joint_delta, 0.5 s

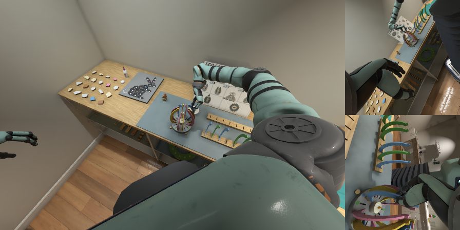R joints 54 58 -71 64 -103 124 -34, 397 -325 173, 0 44 -90, -99 10 5, 2, tips 13 30 105, 18 44 106, 3 45 105. L joints 18 85 -15 104 141 -83 -31, 383 366 335, 0 -2 -100, -34 94 -2, 46, tips 12 -10 104, 18 -69 106, 3 -69 106. Torso joints 450. Base. Head -25 55. Camera 58 -30 712, 52 -24 -82, -42 -91 0

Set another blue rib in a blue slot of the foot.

R495495504495505495504498t500502499i500498499m500500500 L500500500500500500500501t500500500i500500500m500500500
